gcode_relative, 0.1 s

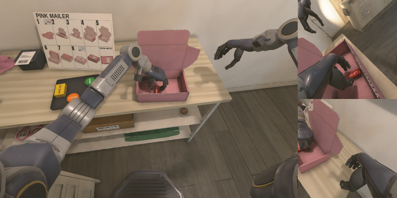R 599 -336 179, -1 21 -98, 89 45 9, 51, tips 15 14 124, 21 80 125, 4 80 125, -13 81 122, -28 83 109. L 550 -42 49, 0 0 -100, -4 100 0, 31, tips 15 -24 124, 24 -70 126, 6 -70 125, -10 -40 66, -21 -39 60. Base. Head 0 55. Camera 106 -2 594, 57 0 -82, 0 -100 0

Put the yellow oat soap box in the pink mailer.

T1 G91 G1 X0.0 Y0.0 Z0.0 A0.0 B0.0 C0.0 S51.7
T2 G91 G1 X-2.7 Y5.3 Z18.8 A0.0 B0.0 C0.0 S31.1
